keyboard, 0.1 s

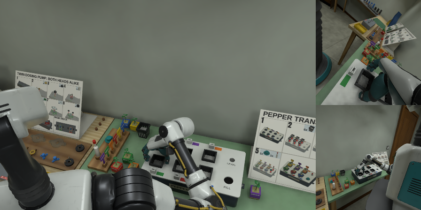R -54 897 751, 0 100 0, -95 0 31, 71, tips 15 4 124, 24 89 126, 7 90 126, -10 41 61, -22 40 56. Base. Camera 997, -3 63 78, 100 6 0

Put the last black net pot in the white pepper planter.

> ring 0 0 2
